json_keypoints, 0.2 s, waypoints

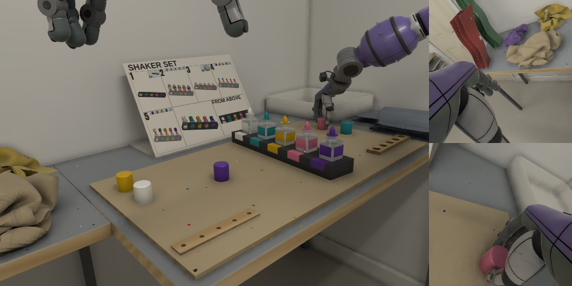R 516 -589 40, 0 0 -100, 67 -74 0, 30, tips 15 24 124, 24 69 125, 6 69 126, -10 40 66. L 431 330 331, 0 1 -100, -94 -34 0, 96, tips 15 12 123, 21 -106 124, 4 -106 125, -13 -107 122. Base. Camera 261 528 318, 50 -81 -30, -86 -51 -5
{"right": {"points": [515.3, -589.6, 160.0, 498.9, -570.7, 40.0, 532.3, -607.7, 39.9], "thumb": [14.8, 24.3, 124.5], "index": [23.9, 69.4, 125.2], "middle": [5.8, 68.7, 125.6], "ring": [-9.9, 40.1, 65.5]}, "left": {"points": [430.3, 328.9, 451.3, 375.9, 310.1, 331.1, 485.1, 349.0, 331.5], "thumb": [15.0, 12.0, 123.1], "index": [21.1, -105.7, 124.2], "middle": [4.0, -106.2, 125.3], "ring": [-12.5, -106.9, 121.5]}, "base": [0.0, 0.0, 0.000]}

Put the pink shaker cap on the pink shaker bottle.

{"right": {"points": [514.2, -588.6, 162.0, 503.2, -575.8, 42.0, 525.8, -600.8, 42.0], "thumb": [16.6, 41.7, 119.1], "index": [22.9, 61.4, 123.2], "middle": [5.8, 62.1, 122.5], "ring": [-9.9, 40.1, 62.9]}, "base": [0.1, 0.1, 0.000]}
